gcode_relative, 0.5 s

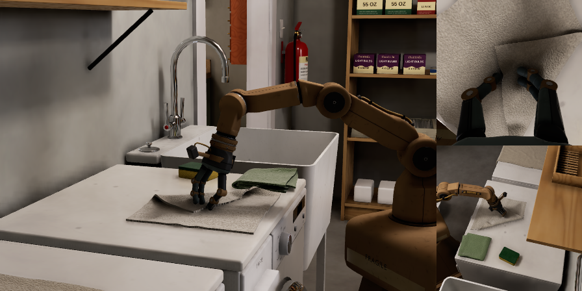R 491 -205 20, 33 -1 -94, 24 -97 9, 24, tips 0 -19 122, 10 19 123, -10 19 123. Camera 1028 967 415, -43 -88 -20, -90 44 -1

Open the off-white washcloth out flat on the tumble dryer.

G91 G1 X1.2 Y-7.0 Z0.1 A0.0 B0.0 C0.0 S7.2
M100 (thumb) 0.0 6.9 0.0
M100 (index) 0.0 -6.7 0.0
M100 (middle) 0.0 -6.6 0.1
